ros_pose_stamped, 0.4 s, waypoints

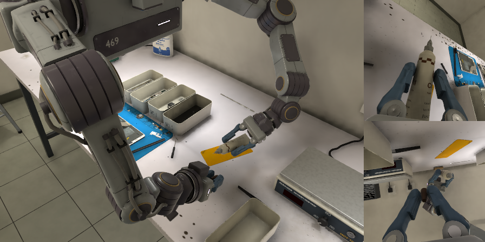R 349 -55 135, 5 87 -49, -100 1 -8, 9. L 299 101 98, -42 -77 -48, -89 23 40, 29. Base. Camera 592 -441 658, -52 59 -62, 75 66 0
right_pose: {position: {x: 0.3492, y: -0.0548, z: 0.1346}, orientation: {x: -0.623, y: 0.598, z: 0.329, w: 0.383}}
right_gripper: {position: 0.0093}
left_pose: {position: {x: 0.2986, y: 0.1008, z: 0.0981}, orientation: {x: 0.600, y: -0.617, z: 0.152, w: 0.486}}
left_gripper: {position: 0.0289}
base: {forward: 0.0000, left: 0.0000, turn_left: 0.000}

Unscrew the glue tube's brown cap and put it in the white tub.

right_pose: {position: {x: 0.3820, y: -0.0604, z: 0.1308}, orientation: {x: -0.446, y: 0.784, z: 0.361, w: 0.236}}
right_gripper: {position: 0.0056}
left_pose: {position: {x: 0.2820, y: 0.1208, z: 0.0832}, orientation: {x: 0.567, y: -0.671, z: 0.185, w: 0.441}}
left_gripper: {position: 0.0248}
base: {forward: -0.0005, left: 0.0000, turn_left: 0.000}
